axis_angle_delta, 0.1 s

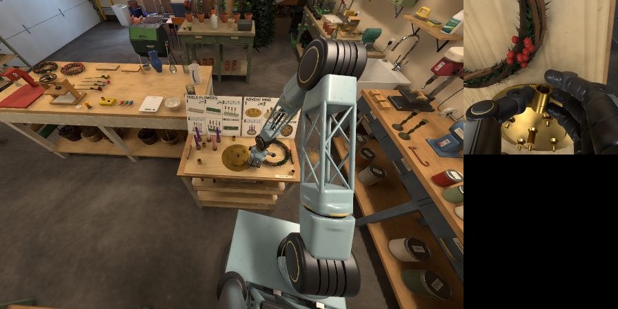R 602 202 52, 11 11 -99, -99 8 -10, 23, tips 0 -21 175, 30 14 175, 0 25 179, -30 20 178. Camera 10 220 965, 55 13 -83, 23 -97 0

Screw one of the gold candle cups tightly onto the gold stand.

position: -0.1 0.9 3.7; rotation: -0.43 0.16 -0.89 3.9; gripper: 0.8; thumb: 0.0 1.0 -0.3; index: 0.0 0.2 0.1; middle: 0.0 -1.4 -0.4; ring: 0.0 -0.7 -0.2
